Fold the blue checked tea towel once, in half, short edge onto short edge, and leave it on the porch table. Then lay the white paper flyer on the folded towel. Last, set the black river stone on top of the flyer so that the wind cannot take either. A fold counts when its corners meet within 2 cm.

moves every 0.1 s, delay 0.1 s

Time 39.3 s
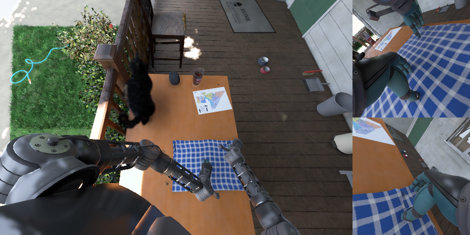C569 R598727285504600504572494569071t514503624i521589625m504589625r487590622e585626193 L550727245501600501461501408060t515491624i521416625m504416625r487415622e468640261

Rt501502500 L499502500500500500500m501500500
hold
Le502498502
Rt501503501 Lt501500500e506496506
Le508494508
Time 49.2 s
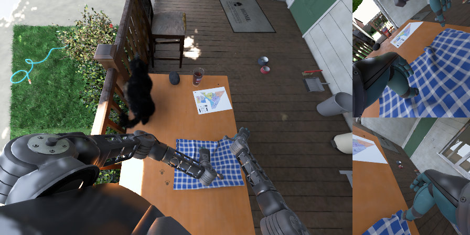C569 R607716302515598515569479569070t515504624i521589625m504589625r487590622e585622202 L547717268501600501488501401040t515481624i521426625m504426625r487425622e462640273

R491496496499502500500 L496496536500487501500
R491496497 L496497534500487500500
R494498498 L497498522501492500500
hold
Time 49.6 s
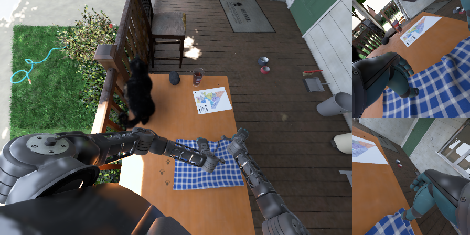C569 R603714301515598514570480568070t515504624i521589625m504589625r487590622e586623200 L546715283500600501507501400040t515481624i521426625m504426625r487425622e462639276

L500500500
L500500500500500500500
hold
hold
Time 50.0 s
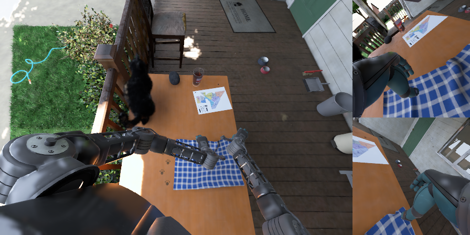C569 R603713301515598514570480568070t515504624i521589625m504589625r487590622e586623200 L545715285500600501509501400040t515481624i521426625m504426625r487425622e462639276

R500499501
R500499502
hold
hold
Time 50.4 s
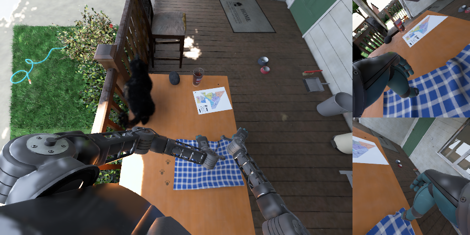C569 R603713301515598514570480568070t515504624i521589625m504589625r487590622e586622200 L545715285500600501509501400040t515481624i521426625m504426625r487425622e462639276

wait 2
Le497504493
L500501499e494508482
Le492510475
Le493510473
